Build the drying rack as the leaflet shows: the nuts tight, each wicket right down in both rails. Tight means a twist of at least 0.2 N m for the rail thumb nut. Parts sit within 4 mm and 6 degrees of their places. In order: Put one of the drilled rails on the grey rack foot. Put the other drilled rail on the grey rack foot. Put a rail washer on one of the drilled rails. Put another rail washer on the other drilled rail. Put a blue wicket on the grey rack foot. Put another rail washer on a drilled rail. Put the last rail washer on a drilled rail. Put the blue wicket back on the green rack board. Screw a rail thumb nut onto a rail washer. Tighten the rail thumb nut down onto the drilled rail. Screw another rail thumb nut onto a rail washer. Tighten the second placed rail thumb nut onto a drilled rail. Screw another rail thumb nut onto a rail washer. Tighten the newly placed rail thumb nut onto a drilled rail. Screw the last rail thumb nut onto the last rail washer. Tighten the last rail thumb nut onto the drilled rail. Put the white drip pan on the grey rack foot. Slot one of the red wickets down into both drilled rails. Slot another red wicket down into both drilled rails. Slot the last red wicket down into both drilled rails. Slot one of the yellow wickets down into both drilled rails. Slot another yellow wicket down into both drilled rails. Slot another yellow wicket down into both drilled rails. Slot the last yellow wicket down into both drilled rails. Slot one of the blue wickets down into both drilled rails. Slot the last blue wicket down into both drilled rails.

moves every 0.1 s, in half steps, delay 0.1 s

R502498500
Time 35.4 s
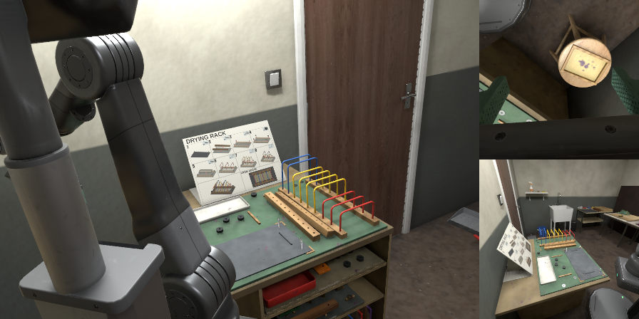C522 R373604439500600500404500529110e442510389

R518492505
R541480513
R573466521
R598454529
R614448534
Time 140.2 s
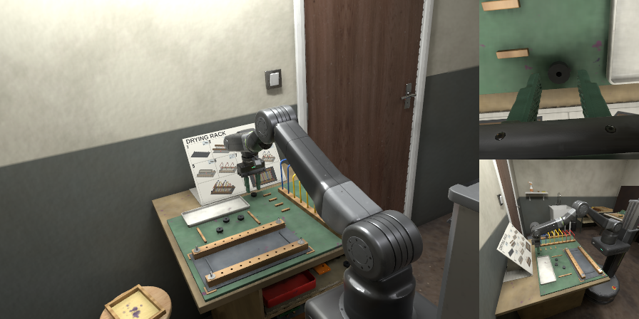C522 R496666567501600500409501459038e518570485

R500518498
R500506498
hold
hold
R500498498500500500462
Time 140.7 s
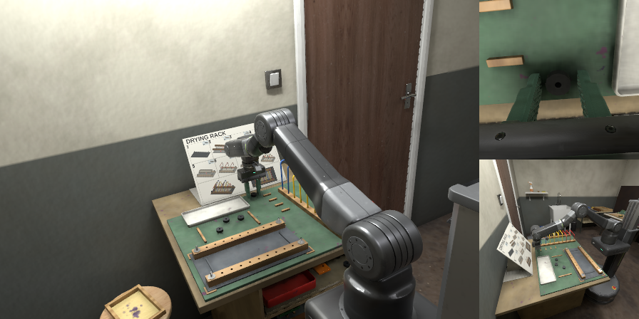C522 R495671567501600500409501459038e518573486

hold
hold
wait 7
R502498500
hold
hold
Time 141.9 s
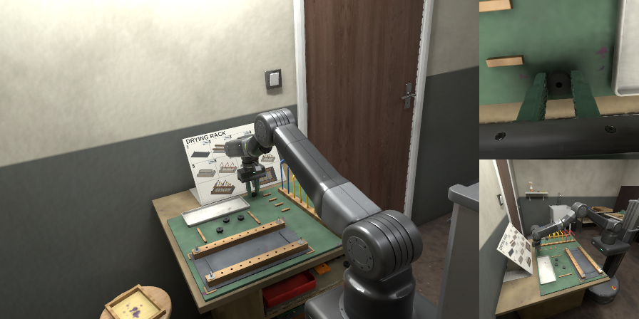C522 R495671567501600500409501459025e518573486

hold
R502474496500490500500
R505450492500476500500
R510432477500448500500
R515432455500422500500
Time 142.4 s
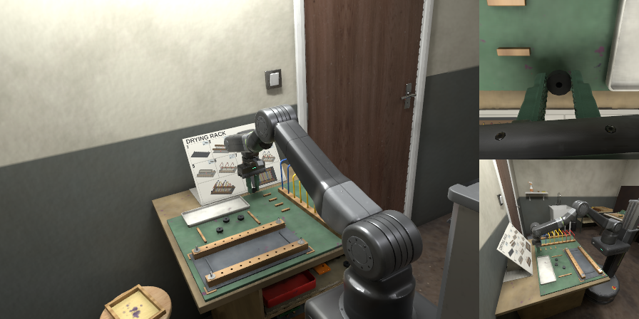C522 R496664566501600500416501446025e518569484

R525444430500408500500
R532462410498400500500
R539480394498400500500
R544492385500402500500
R546496381500402500500
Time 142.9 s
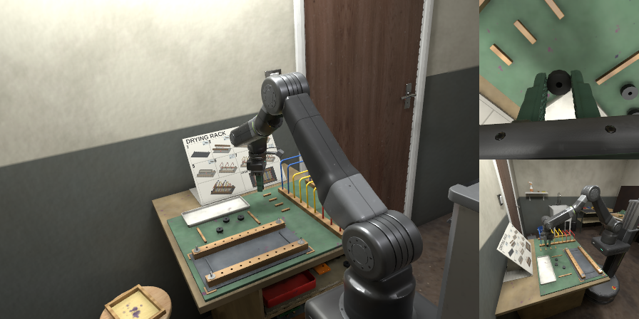C522 R503654546500600500481500402025e524545470

R546496381500402498500
R544498383498404498500
R542498383498404500500
R542498383500404500500
R544496381500404500500
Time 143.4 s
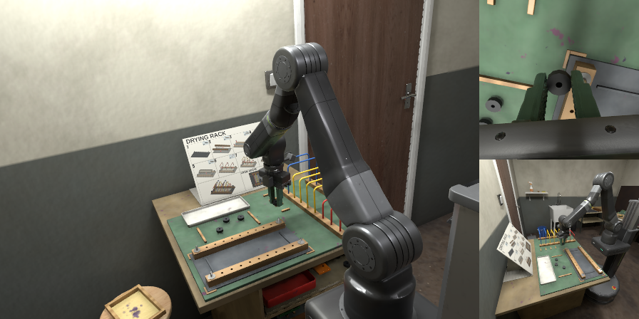C522 R517653510499600501575501433025e531527452

R542498381498404500500
R540500382498404500500
R540504388500408498500
R537508398500418500500
R527518430498442500500
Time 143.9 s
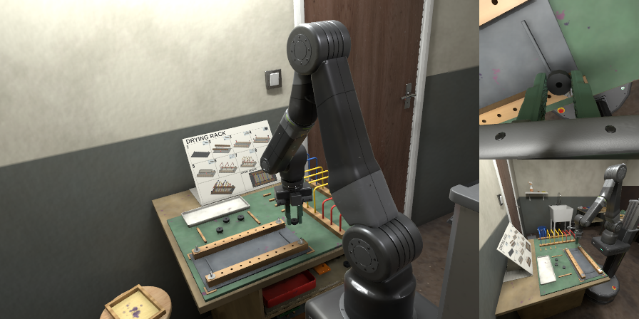C522 R529654479500600501599500517025e538516434

R517524461498466500500
R505518484500484500500
R500508496500496500500
hold
hold
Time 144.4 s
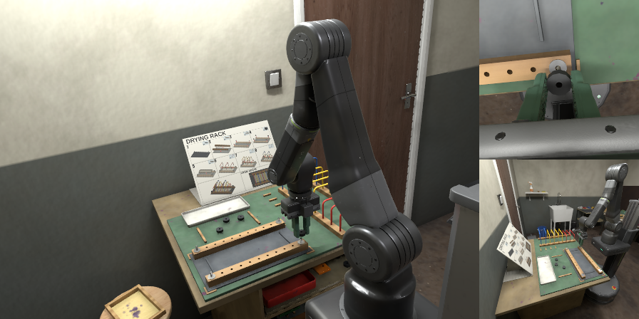C522 R531658471500600500592500539025e538515432

hold
R500502500
R500506500
R498508500
R498508500
R500506500
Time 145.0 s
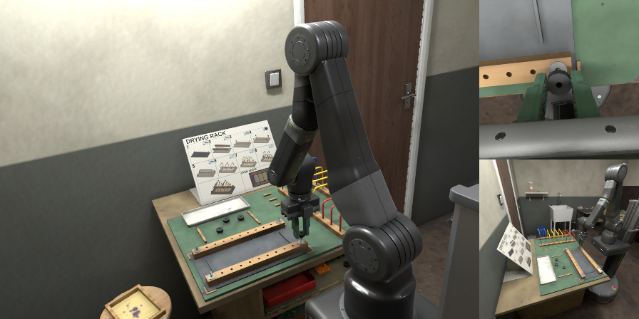C522 R531659471500600500592500539025e537516433

R502506498
R500508498
R500510498502502500500
R500510500
R500510500
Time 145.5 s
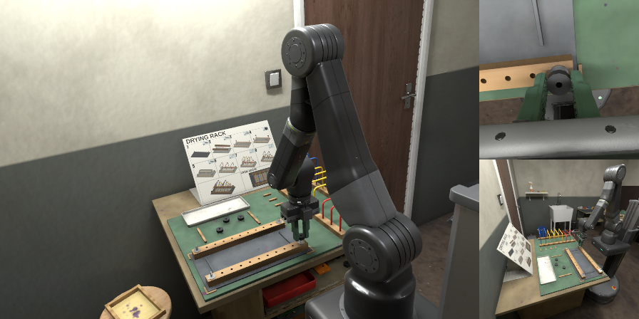C522 R531662471500600500592500539025e535517436

R500508500
hold
R500500500
hold
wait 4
R500500500500546500500
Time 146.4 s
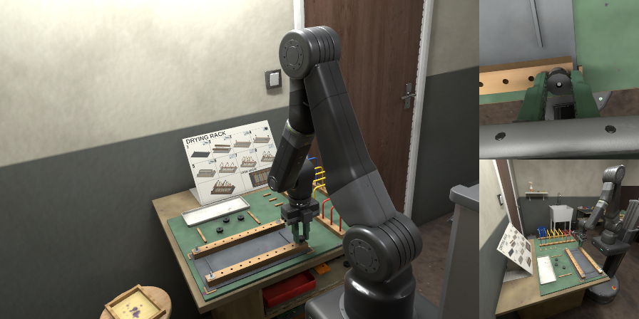C522 R531663471500600500592500538024e534518437

R498500500500592502500
R498500500500608500500
R498500502500610500500
R498500502502610500500
R498500502502610500500
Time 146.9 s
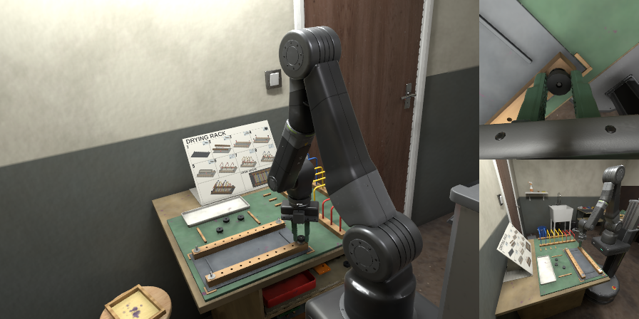C522 R531663471500600500593500464024e534518437

R498500502502610500500
R498500502500610500500
R498500504500610500500
R498500504502610500500
R498500504502610500500
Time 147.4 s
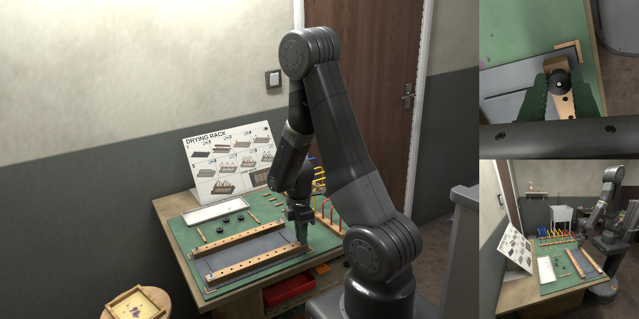C522 R531663471501600500525500403024e534518437

R498500504502610500500
R500500504502610500500
R500500504502610500500
R500500504502610500500
R502500504502610500500
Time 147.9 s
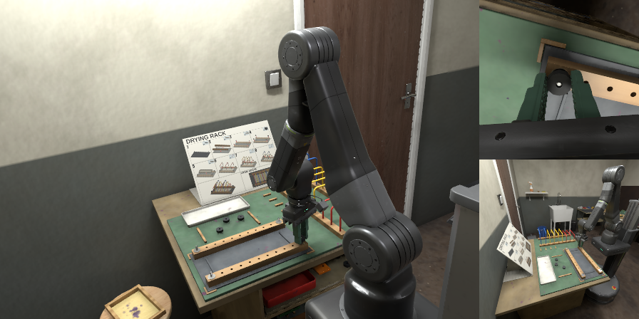C522 R531663471501600499421500438024e534519438

R502500504502610500500
R502500504502610500500
R502500504502610498500
R502500502502610498500
R502500502502610498500
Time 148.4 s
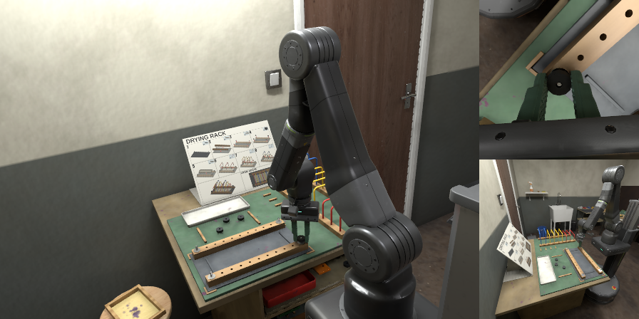C522 R531663471500600498407501538024e534518438

R502500500502610500500
R502500500502610500500
R502500500500610500500
R502500500500610500500
R502500500500610498515
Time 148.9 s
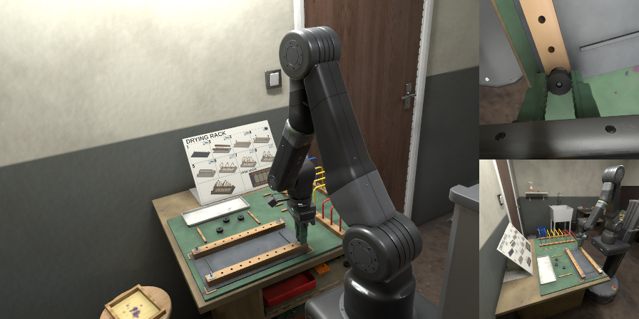C522 R531663472499600499477501597024e535518438

R500500500500610498509
R500500500500602500500
R500500500502562500500
R500500498500522500500
hold
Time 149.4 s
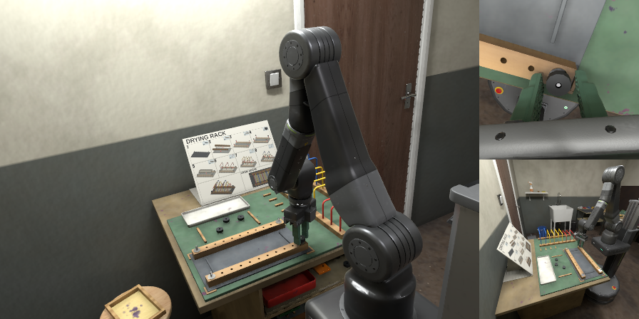C522 R531663472499600500570501572033e534518437

hold
hold
hold
R502500500500452500500
R502500500500406500500
R502498500502392500500
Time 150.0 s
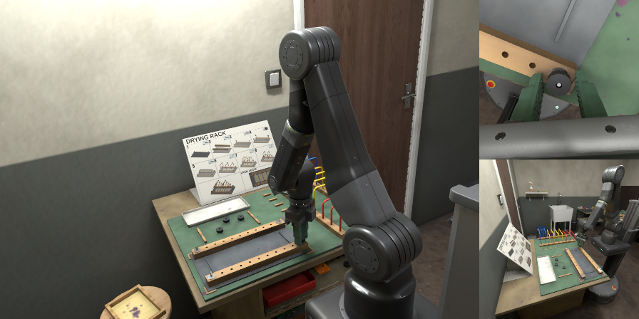C522 R531663472499600499560501580033e534518438

R500498500502390500500
R500500500500390500500
R500500500500392498500
R500500500500392500500
R500500498500390500500
